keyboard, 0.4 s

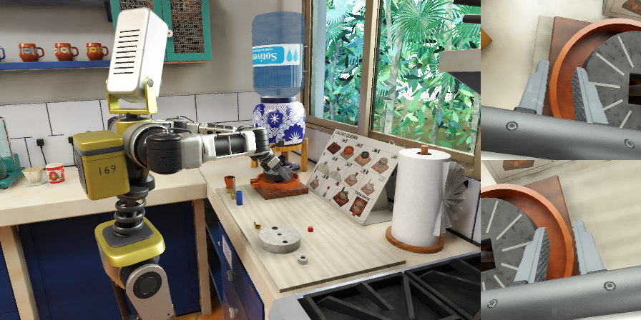R 174 428 1271, 63 77 13, 21 -1 -98, 27. L 129 429 1439, 62 77 15, 22 1 -97, 26. Base. Camera 531, -1 27 96, 100 4 0

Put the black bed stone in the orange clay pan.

R> f9 z4 L> f7 w1 z4
